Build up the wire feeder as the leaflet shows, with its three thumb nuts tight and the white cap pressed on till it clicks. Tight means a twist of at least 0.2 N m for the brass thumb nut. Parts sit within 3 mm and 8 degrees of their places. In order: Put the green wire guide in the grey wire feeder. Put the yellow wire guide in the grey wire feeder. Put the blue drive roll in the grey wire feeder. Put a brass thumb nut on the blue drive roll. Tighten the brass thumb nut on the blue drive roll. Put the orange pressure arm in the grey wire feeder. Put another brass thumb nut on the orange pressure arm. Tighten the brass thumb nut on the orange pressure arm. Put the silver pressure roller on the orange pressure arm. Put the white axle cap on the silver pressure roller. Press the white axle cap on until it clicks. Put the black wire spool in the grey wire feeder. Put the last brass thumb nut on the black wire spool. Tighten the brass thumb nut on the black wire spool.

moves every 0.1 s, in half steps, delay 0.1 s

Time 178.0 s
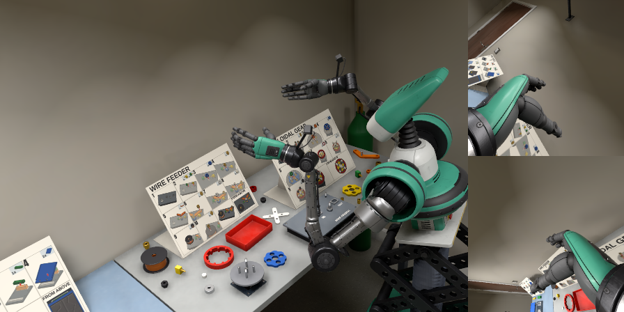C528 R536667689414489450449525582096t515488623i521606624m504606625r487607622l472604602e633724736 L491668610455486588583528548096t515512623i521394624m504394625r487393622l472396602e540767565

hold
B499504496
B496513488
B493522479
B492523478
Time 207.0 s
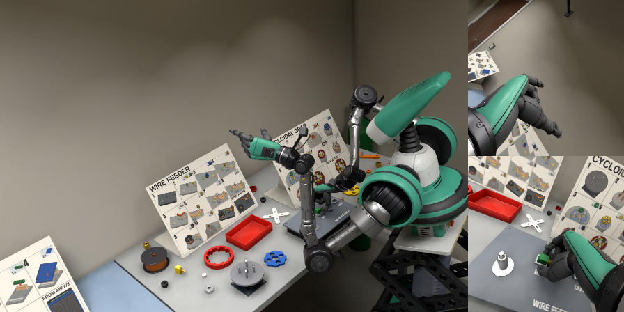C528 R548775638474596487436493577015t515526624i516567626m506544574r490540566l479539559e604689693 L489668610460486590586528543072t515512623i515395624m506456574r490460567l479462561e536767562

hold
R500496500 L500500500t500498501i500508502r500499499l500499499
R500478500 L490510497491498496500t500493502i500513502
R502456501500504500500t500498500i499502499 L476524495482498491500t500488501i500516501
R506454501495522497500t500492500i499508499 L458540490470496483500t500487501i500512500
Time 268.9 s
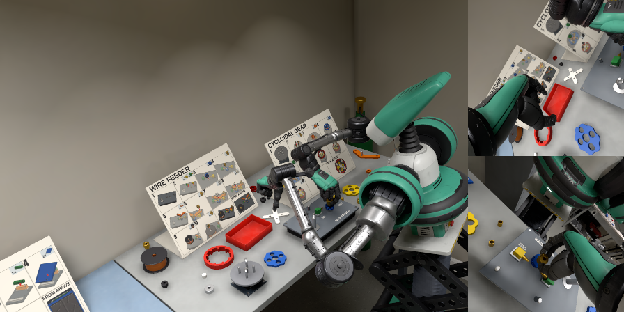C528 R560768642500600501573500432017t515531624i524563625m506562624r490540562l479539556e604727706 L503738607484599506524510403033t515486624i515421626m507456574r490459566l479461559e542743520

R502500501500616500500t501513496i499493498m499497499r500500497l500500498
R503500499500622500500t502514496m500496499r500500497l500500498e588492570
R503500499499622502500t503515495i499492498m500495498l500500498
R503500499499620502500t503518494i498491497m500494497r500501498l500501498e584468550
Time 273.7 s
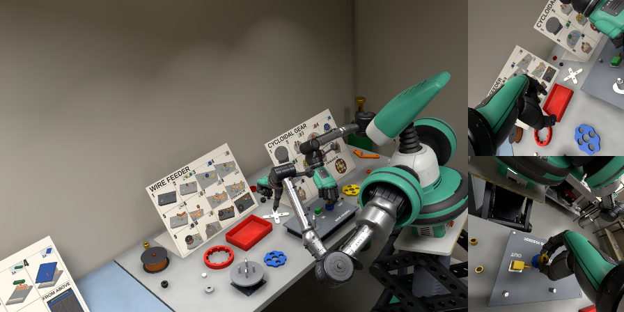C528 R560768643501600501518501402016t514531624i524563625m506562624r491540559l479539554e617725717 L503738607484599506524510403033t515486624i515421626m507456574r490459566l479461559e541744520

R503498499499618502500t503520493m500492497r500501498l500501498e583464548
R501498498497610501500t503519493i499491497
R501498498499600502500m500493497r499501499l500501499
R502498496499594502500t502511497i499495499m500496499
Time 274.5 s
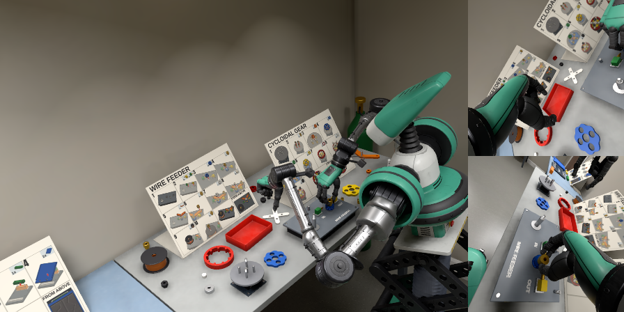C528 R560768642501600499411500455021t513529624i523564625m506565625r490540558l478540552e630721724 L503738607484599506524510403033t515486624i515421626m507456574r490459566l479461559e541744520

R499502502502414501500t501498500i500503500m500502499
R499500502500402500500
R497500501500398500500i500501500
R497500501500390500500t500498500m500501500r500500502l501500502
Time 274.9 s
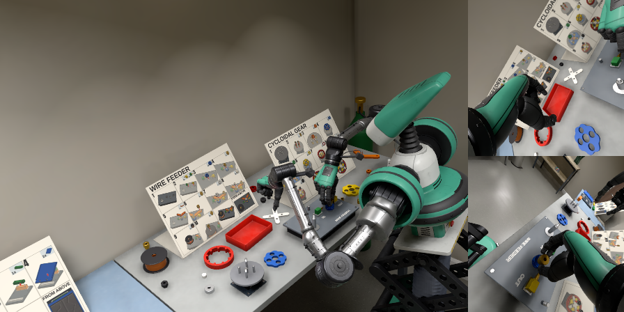C528 R560768642501600501457501410025t514527624i523566625m506567624r490540558l478540553e628726723 L503738607484599506524510403033t515486624i515421626m507456574r490459566l479461559e541744520

R498500499500384500500i500501500m500501501r500500504l501499502
R500500500498380499500t501499500m500501501r500499504l500499505
R500500500501378498500t501502500i500499500m500499501r500500507l500500506e411504436
R500500500501378498500t501504500i500497500m500496500
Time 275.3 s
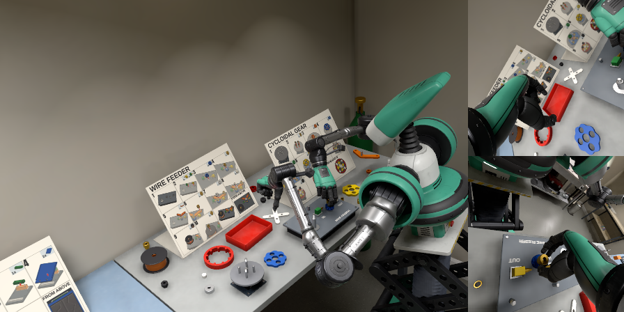C528 R560768643500600500539500408027t515526624i523567625m506567625r491539563l479539558e612731713 L503738607484599506524510403033t515486624i515421626m507456574r490459566l479461559e541744520

R498498499503386499500e424476429
R500500500503428499500t500503500i500497500m500495500
R500498500503472499500t500498500i500497500m500496500
Rt499500500i500501500m500501500
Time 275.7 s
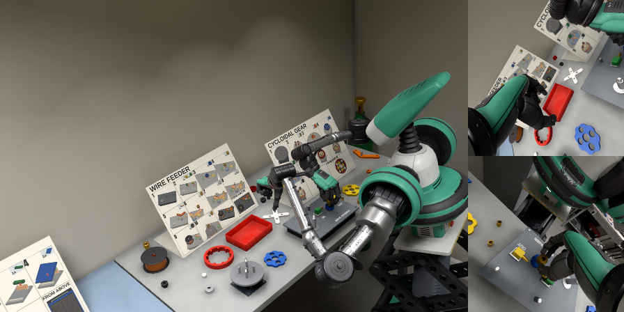C528 R560768642501600500581499441021t515528624i523564625m506562625r490540566l479539560e602728703 L503738607484599506524510403033t515486624i515421626m507456574r490459566l479461559e541744520

Rt501516495i499494498m500495497r500500498l500500498
R499502502502506501500t503531488i498487495m500488493r500500497
R501500498502540501500t505538482i498481493m499482491l501500497e524498528
R503500499502578501500r500500497
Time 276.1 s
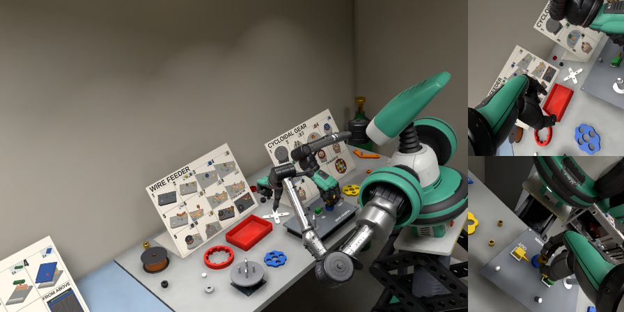C528 R560768642500600501574500433016t514532623i524563625m506562624r491540564l479539558e604728705 L503738607484599506524510403033t515486624i515421626m507456574r490459566l479461559e541744520

R504500500500598500500i497481493m499483492r500500497l501500497
R504500500500604500500t507536483m501485493e575498561
R505500498499604502500r500500497l500500498
R505500498499602502500l500500498
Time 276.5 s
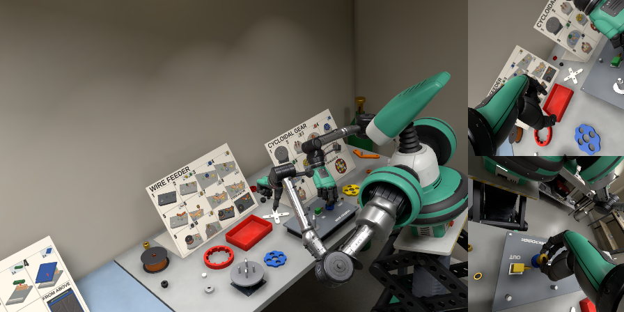C528 R560768643500600501511501401014t512532623i524562625m505560624r491540561l479540555e618728717 L503738607484599506524510403033t515486624i515421626m507456574r490459566l479461559e541744520

R505500498498602499500t509536482r499500497l500500498e569474541
R506500496498596499500
R504498495497562501500t510535483m500485493r500501498l500501498
R505498494
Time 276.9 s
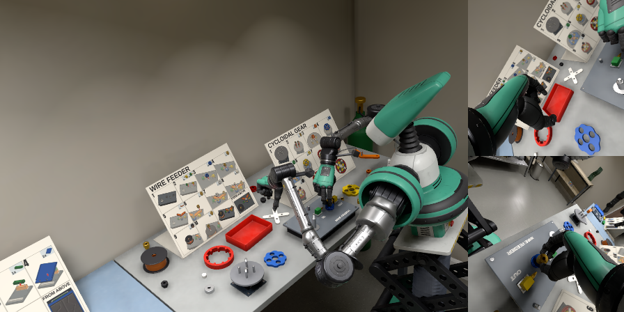C528 R560768643500600500451500413014t511532623i524562625m506560624r490540558l479540553e629723724 L503738607484599506524510403033t515486624i515421626m507456574r490459566l479461559e541744520

R505500494500504500500
Rt510533484i497483493r499501499l500501499
Rt511533485m500486493
R505500494501506498500r499502499l500501499
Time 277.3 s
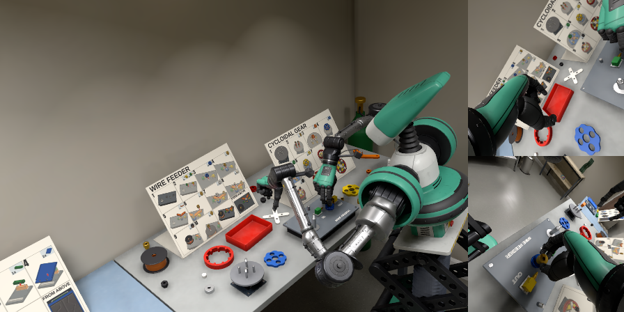C528 R560768643500600500449500414014t512532623i525562624m506561624r490541557l478541551e630722724 L503738607484599506524510403033t515486624i515421626m507456574r490459566l479461559e541744520

R505500494501538498500t511532485
R505500494501572498500t511532486i496484494
R508500493500592500500e498508499
R506500492500600500500e478530491
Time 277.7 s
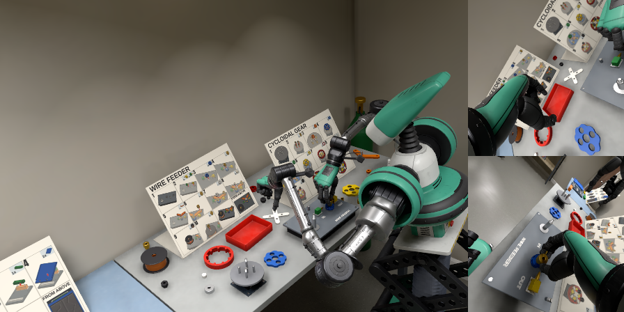C528 R560768643500600501418501443015t511532623i525562624m507561624r490542556l478542551e631721724 L503738607484599506524510403033t515486624i515421626m507456574r490459566l479461559e541744520

R504498493497578501500
R501498494499538502500t515532486r500501500
R502498496500512500500
Rt517532485i496487494m498483492
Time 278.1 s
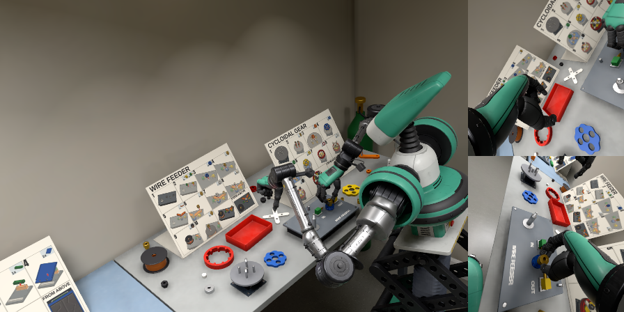C528 R560768642500600499403500475015t510532623i525560624m507563625r490543556l478542551e628723723 L503738607484599506524510403033t515486624i515421626m507456574r490459566l479461559e542744520

hold
hold
R499498497501526498500t515534484i497485494
R499500497501566498500t514536483i497483494m499481491
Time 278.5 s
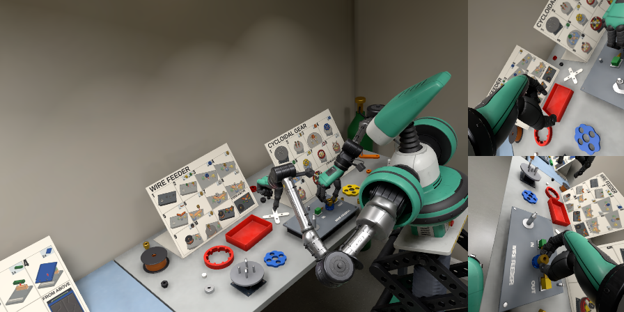C528 R560768642501600499402501481016t513531623i524561624m507563625r490543556l478542551e626723722 L503738607484599506524510403033t515486624i515421626m507456574r490459566l479461559e542744520

R499500497502594501500t514537481i497483493
R499498497502602501500e412488443
R500498500502580501500t510535483i497485494m497478490
R507500504503540499500t493517491i498487495m497480491
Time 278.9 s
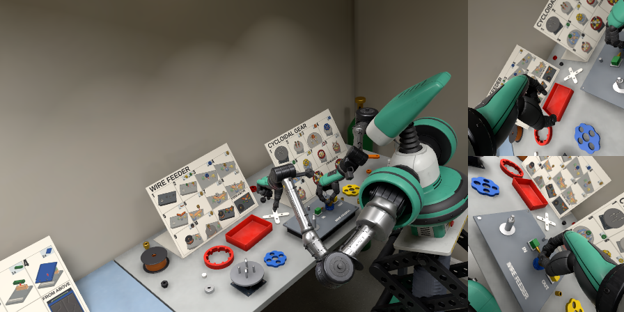C528 R559768642500600500410500543000t527552616i522557623m509561624r490543556l478542551e611722713 L502739607485599506524510403033t515486624i515421626m507456574r490459566l479461559e541744520

Rt493512494m496483492
Rt492510496i499488496m496485494
R512498499t495506498i499489497m497486495
R513498502501490498500t494502499i499491497m498489495r500500501l500500501
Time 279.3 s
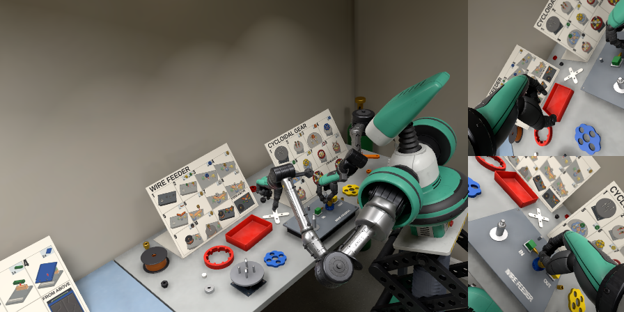C528 R559768642500600500412500547000t527552617i523558624m508560625r490543556l478542551e610722711 L502738607485599506524510403033t515486624i515421626m507456574r490459566l479461559e541744520

R513500500501474498500t492490504i500499499m499497498r500499502l501498503
R513500500500468500500t490477507i501508501m500506500r500499505l501497505
R513500500500472500500t489473508i501510501m500509501r500498508l500498504
R513500502501458498500t487468508m499509501l500499503
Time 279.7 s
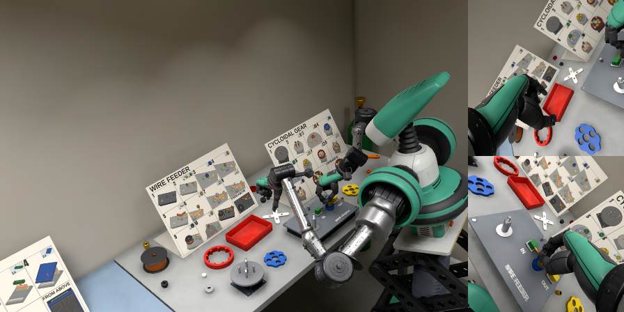C528 R559767642499600500405499531002t527548618i524565625m507565625r490541561l478539555e614722715 L503738607484599506524510403033t515486624i515421626m507456574r490459566l479461559e541744520

R512504504502430496500t485466507m499505500r500499504e560504541
R505506507501410498500t484474502m500501500l501500502e575506546
R500500504498404499500t496500500i500499500r500500501l501500503e571508537
R497498501497404501500t502513500i500495500m500495500
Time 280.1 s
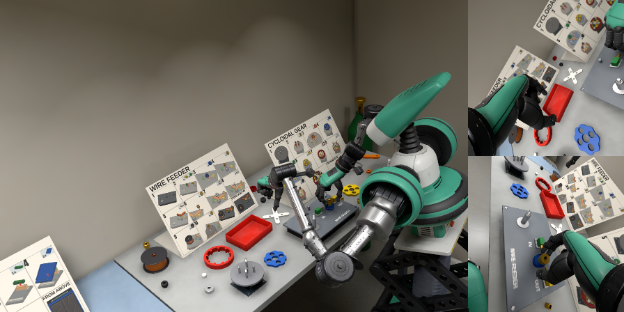C528 R561768642502600501403502475039t511515625i524568625m506569625r490541565l479539558e627723722 L503738608484599506524510403033t515486624i515421626m507456574r490459566l479461559e541744520

R498498499497404501500t504518500m500495500
R500498500498428504500t503509500i500495500m500495500
R499498502498464504500t501507499i500495500m500494500
Rt501511497i499496499m500496498
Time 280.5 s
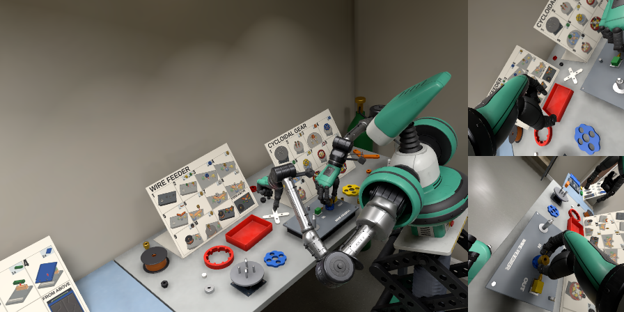C528 R560768642500600500427500432020t515529625i524562626m506564626r490541566l479539559e631725724 L503738607484599506524510403033t515486624i515421626m507456574r490459566l479461559e541744520

R498498499t502526490i498490496m499489494r500500497l500501498
Rt504537482i497484493m499483491l501500497
R498498499500520500500t503535484i498485494m499484492r500500497l501500497
R498498499500550500500t503538481i497484493m500483491r500500497l501501498
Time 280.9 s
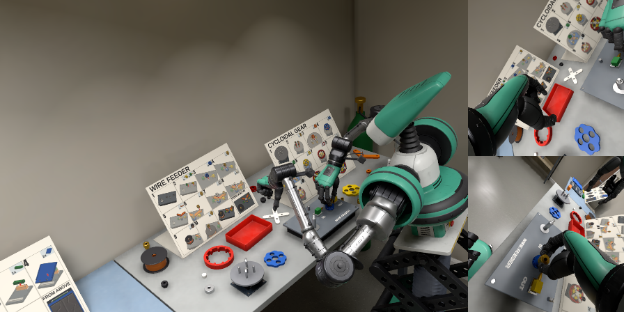C528 R561768642501600500424500435015t517532624i524560625m506563625r490541563l479539557e631725724 L503738607484599506524510403033t515486624i515421626m507456574r490459566l479461559e541744520

R498498499500570500500t502538481i497484493m500481491l500500498e485480495
R497496501500576500500t503536482i497485494m499481491r500500497l500500498
R496496503499558502500t506535483i498487495l500500498
R496496503501530503500t509532485i497490496r500501497l500501498
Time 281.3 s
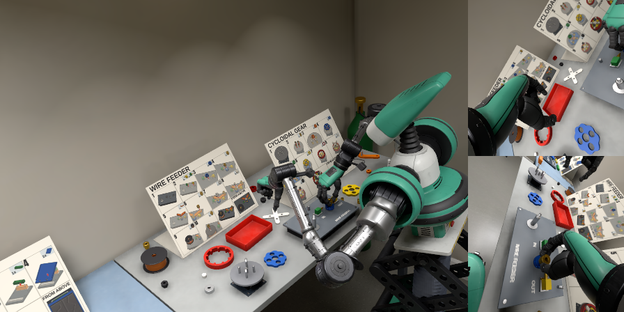C528 R561768641501600499403500476014t509533623i524557624m507566625r490540560l479539554e627723723 L503738607484599506524510403033t515486624i515421626m507456574r490459566l479461559e541744520

Rt511530487i498493497m498482492l500501498
Rt512528489i498494498m499483493r500501497l500501498
Rt512526490i499495498
R497498505500524500500t511525490r500501498l500501499
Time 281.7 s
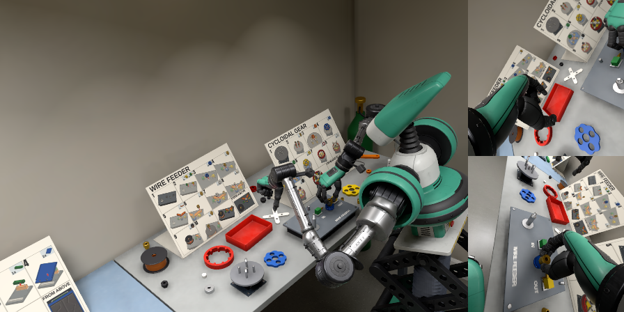C528 R561768641500600500402500480014t510533624i524558624m506566626r490542557l478541552e626722722 L503738607484599506524510403033t515486624i515421626m507456574r490459566l479461559e541744520

R497498505500558500500t511524491m499484493
R496496503500558500500r499502499
R496496505502532501500m499483492
R498496508503500499500t501511497i499499500m500491497r500501500
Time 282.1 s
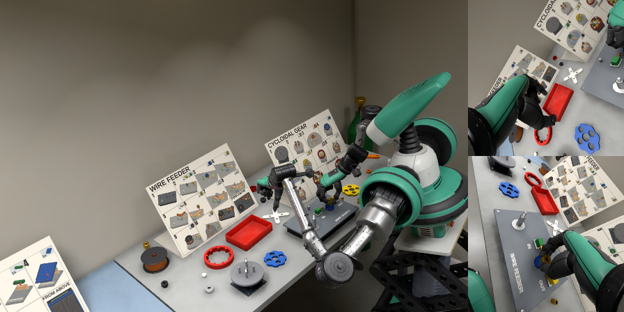C528 R561768641500600499400500510009t520537623i524555623m506566626r490543556l478542551e619722719 L503738607484599506524510403033t515486624i515421626m507456574r490459566l479461559e541744520

R499494511503474499500t491496501i501503501m501500500r501499500e524492514
R499494511500470500500t491495501i501503501m500501501e530494517
Rt490495500i501503500m500502500r500499500
Rt492498499i500502500m500503500
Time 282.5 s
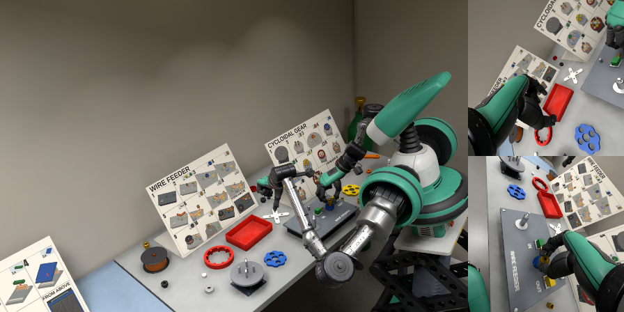C528 R561767642500600499400500494019t513530624i525560625m506568626r491542556l478542551e623721721 L503738607484599506524510403033t515486624i515421626m507456574r490459566l479461559e541744520

Rt496498499i500503500m500504500
Rt501492499i500508500m500505499r500498503l500499501
Rt504492500i500510500m500502499r500498506l501498505
Rt504495501i499507501m500499500l500499504
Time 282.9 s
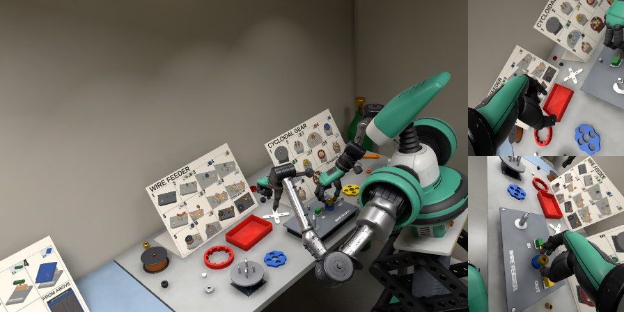C528 R560767642500600499400500495032t512524623i525568625m506572625r490540559l478540553e623721721 L503738607484599506524510403033t515486624i515421626m507456574r490459566l479461559e541744520

R501498498t503499501i499502501m500498500l500499503
R501482498m500499500r500500502l500500502
R501460498t501501500i499499500r500500502
R502444501r500500502l501500502
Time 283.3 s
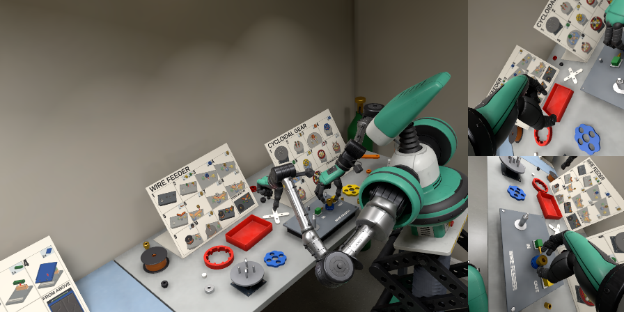C528 R560763642500600500400500495033t514523624i524570625m506571625r490540563l478540556e623720721 L503738607484599506524510403033t515486624i515421626m507456574r490459566l479461559e541744520

R502438501r500500502
R500448500r500500502l500500502
R501464498
R500480500r500500501
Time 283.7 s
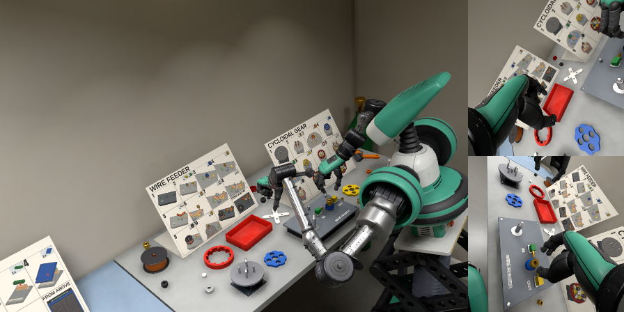C528 R561753642500600500400500494033t514523624i524570625m506571625r490540565l478540559e623715720 L503738607484599506524510403033t515486624i515421626m507456574r490459566l479461559e541744520

hold
Rl501499501
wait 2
Rt501498501i500504501m500498499
Rt500488502i498514502m499485489
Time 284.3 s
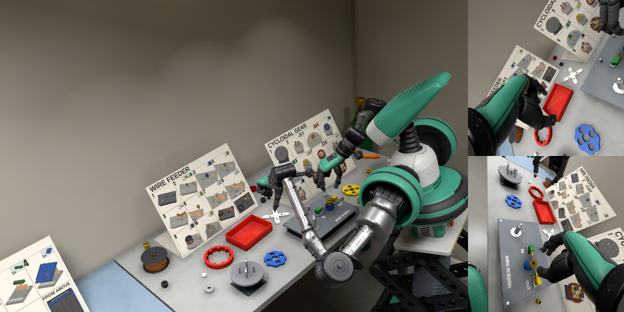C528 R560752642500600500400500494033t515523625i524571626m506570625r490540566l479539560e623715720 L503738607484599506524510403033t515486624i515421626m507456574r490459566l479461559e541744520

Rt500476501i496525501m499478474
Rt500470498i494527498m500477457
Rt500477497i494521496m501488463
hold
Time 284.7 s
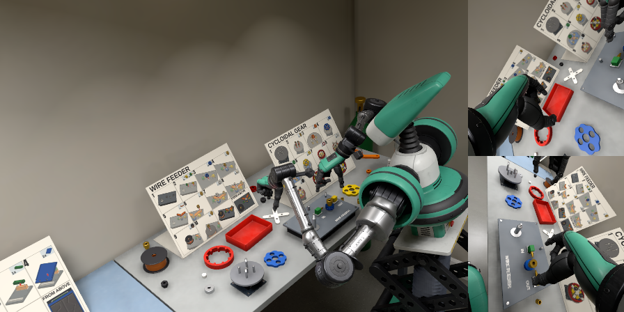C528 R560752642500600500400500494065t515493624i518601625m506544583r490540566l479539560e623715720 L503738607484599506524510403033t515486624i515421626m507456574r490459566l479461559e541744520

Rt500495499m500500492
Ri499501500
hold
hold
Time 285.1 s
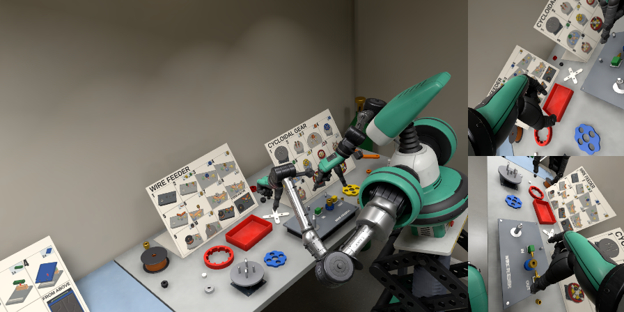C528 R560752642500600500400500494072t515488623i515605624m506544575r490540566l479539560e623715720 L503738607484599506524510403033t515486624i515421626m507456574r490459566l479461559e541744520

R504482520502500505500t500503501i499499500
R509464540504500511500t500509501i499494501e548486521
R517444566504500515500t500513501i500490501e577482529
R522430582505500518500t500512500i500490500
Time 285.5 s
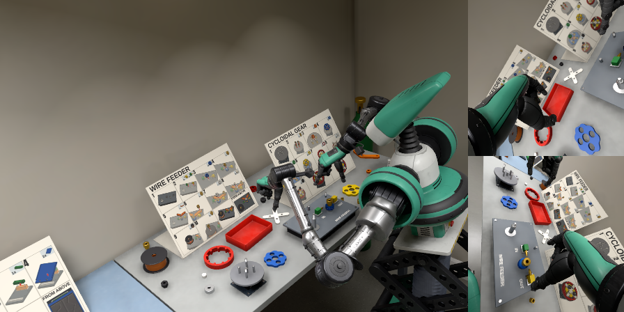C528 R562745650494600501400494494059t515497624i515597626m506544575r490540566l479539560e632712724 L503738607484599506524510403033t515486624i515421626m507456574r490459566l479461559e542744520

R530424593506500519500t500511500
R536424594506500519500t500513500i500492499
R544428593507502517500t500514500i500489500
R551432592509502513500t500512500i500488500
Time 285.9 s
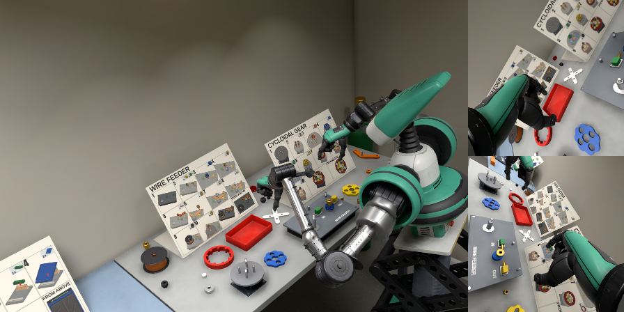C528 R568730669480598505402480494037t515512624i515585625m506544575r490540566l479539560e657713729 L503738607484599506524510403033t515486624i515421626m507456574r490459566l479461559e541744520

R561438590509502509500t500510500i500488500
R570446588508500506500t500509500i500488500
R582456583508500502500t500508500i500489500
R591466578508502497500t501503499i501494499m500500499
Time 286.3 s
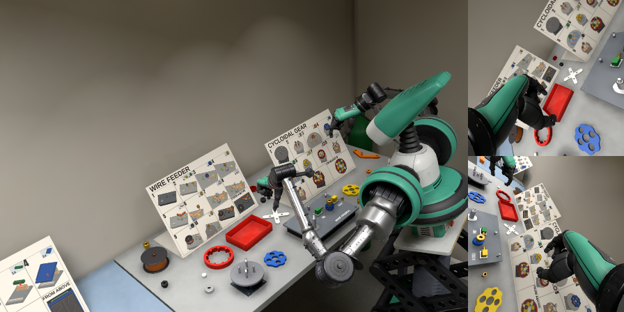C528 R582718688474596512403475493018t515524624i515570626m506543574r490540566l479539560e683715726 L503738607484599506524510403033t515486624i515421626m507456574r490459566l479461559e541744520

R595482578506502492500t502517496i503482495m500500497r500501498l500501498
R594500582504502488500t500502500i500499500m501500500r499500500l500501500
R584524588502502487500t501510497i501490497m500500499r500500499l500500499e593520434
R571542591499502488500t499494502i498507502m500500502r500500501l500500501e576520435
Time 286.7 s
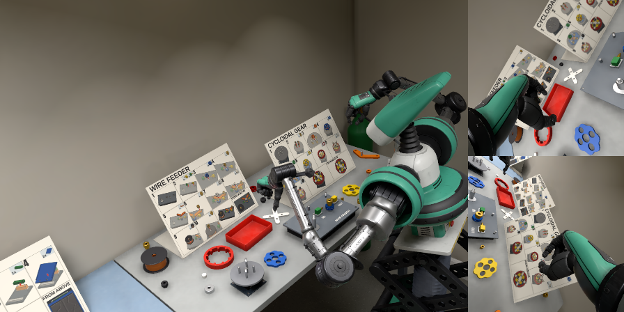C528 R601718706480597515402481494005t516532623i516561624m506543573r490540565l479539559e706718713 L503738607484599506524510403033t515486624i515421626m507456574r490459566l479461559e541744520

R560558592495500488500r500500501e556518445
R549572591493500488500t499493502l500500501
R536582589493502488500i499503501
R527588587495502488500
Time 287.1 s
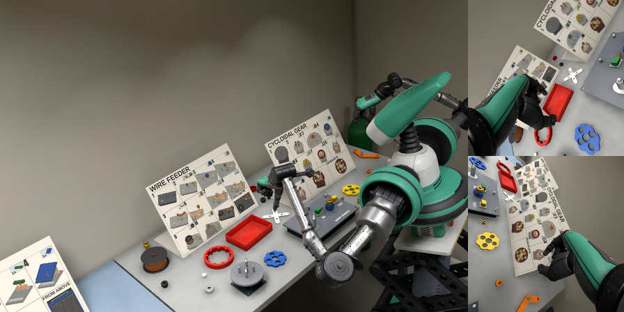C528 R612732725488599511401488495012t515527624i515566625m506543574r490540566l479539560e716721703 L503738607484599506524510403033t515486624i515421626m507456574r490459566l479461559e541744520

R521592584492502489500
R519592583491502491500
R519592583491502491500
R518592580492500489500
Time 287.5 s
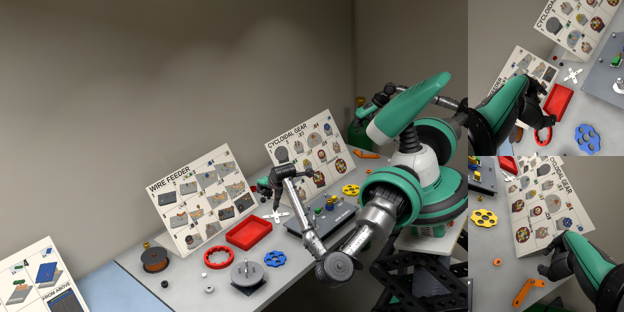C528 R616752742495600504400495497013t515527624i515567626m506543574r490540566l479539560e715720704 L503738607484599506524510403033t515486624i515421626m507456574r490459566l479461559e541744520

R514584571494500490500
R511572559495502493500
R508558538
R503544517
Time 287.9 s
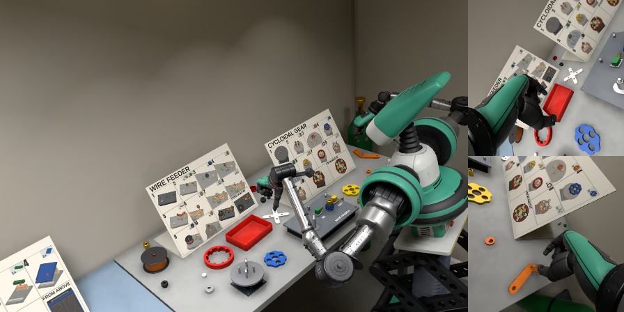C528 R619768755500600499400500498013t515527624i515567626m506543574r490540566l479539560e710720709 L503738607484599506524510403033t515486624i515421626m507456574r490459566l479461559e541744520

R500526504501500498500
R500514500
hold
hold
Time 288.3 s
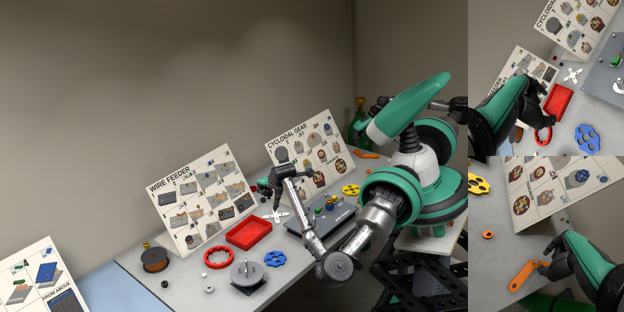C528 R619772755501600499400501498013t515527624i515567626m506543574r490540566l479539560e710720709 L503738607484599506524510403033t515486624i515421626m507456574r490459566l479461559e541744520

hold
hold
R499518502
R497536501
R497544501
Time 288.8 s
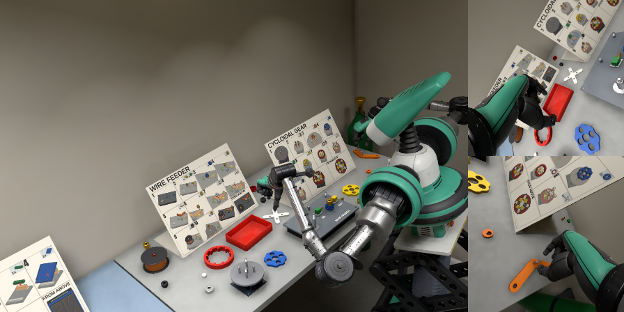C528 R619775755501600499400501498013t515527624i515567626m506543574r490540566l479539560e709720709 L503738607484599506524510403033t515486624i515421626m507456574r490459566l479461559e541744520

R499542502t500504500i500496500
R500534500t500506500i500494500
R500524500i501494500
R500512500t500505500i501494500
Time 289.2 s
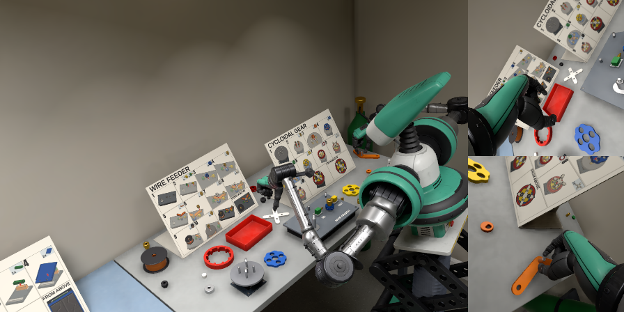C528 R619783756501600499400501498006t515532624i515561626m506543574r490540566l479539560e709720710 L503738607484599506524510403033t515486624i515421626m507456574r490459566l479461559e541744520

Rt500504500i501494500
Rt500504500i500494500
Rt500504500i501493500
Rt500503499i500495498
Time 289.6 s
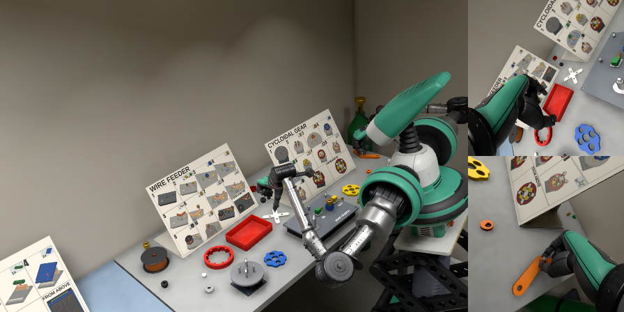C528 R619783756501600500400501498000t515535625i516557627m506543574r490540566l479539560e709720710 L503738607484599506524510403033t515486624i515421626m507456574r490459566l479461559e541744520

Rt501508497i502491496m500500498r500500498l500500498
Rt501513495i502488494m500500497r500500497l501500497
Rt501514495i502488495m500500497
Rm500500497r500500497l501501497
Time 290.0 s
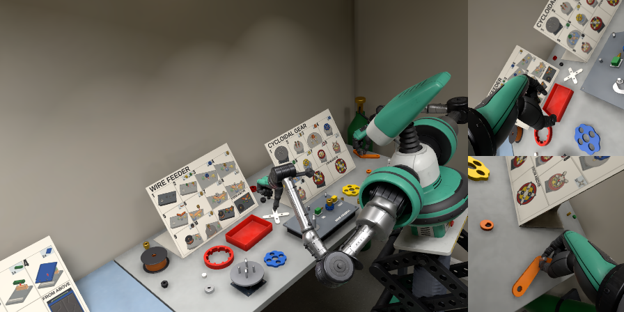C528 R619783756501600499400501498000t515536624i516555625m506543572r490540563l479539557e709720710 L503738607484599506524510403033t515486624i515421626m507456574r490459566l479461559e541744520

Ri502487496m500500497r500500497
R500494500m500500497l500500498e503510499
R498474499m500500497r500500497l500500498e504506495
R498450495
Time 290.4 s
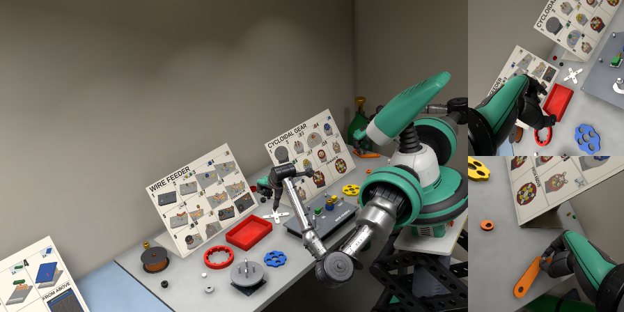C528 R619781756501600500400501498000t515536624i516555626m506544568r490540560l479540555e709721710 L503738607484599506524510403033t515486624i515421626m507456574r490459566l479461559e541744520

R499438470500498500500t502512496m500500497r500501497l500501498
R495430446
R492430425502496501500m500500497r500501498l500501498
R490434412
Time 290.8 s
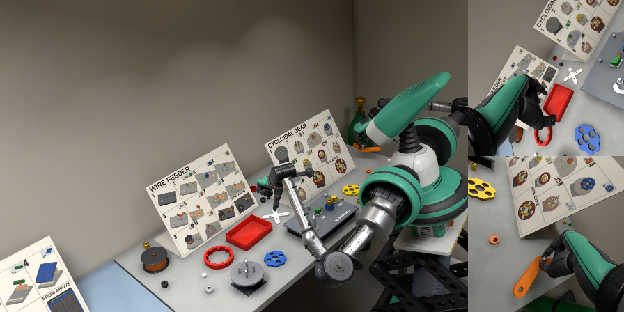C528 R618768746500600501400500496000t515536624i516555626m506544565r490541557l478541552e713720706 L503738607484599506524510403033t515486624i515421626m507456574r490459566l479461559e541744520

R488438407501494498500
R484440405500492500500m500501498r499501499e515504483
R476446404500486500500e504508497
R468454402500480500500
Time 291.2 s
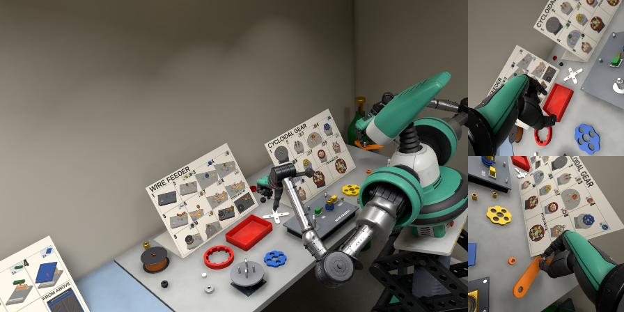C528 R615755726500600502400500490000t515536624i516555626m506545563r490542556l478541551e716720702 L503738607484599506524510403033t515486624i515421626m507456574r490459566l479461559e541744520

R457464401500474500500r500502499
R447474403502468501500
R439484406502460501500
R434492407500456500500
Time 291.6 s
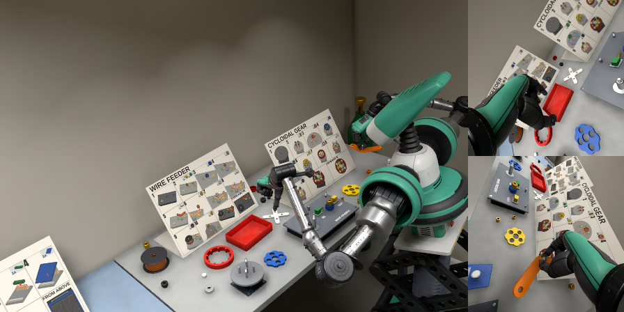C528 R605749706499600504405501468000t515536624i516555626m506545563r490543556l478541551e708719710 L503738607484599506524510403033t515486624i515421626m507456574r490459566l479461559e541744520

R430502412500452500500
R426506415501450503500
R423510416501450503500
R423512416501450503500e371502550
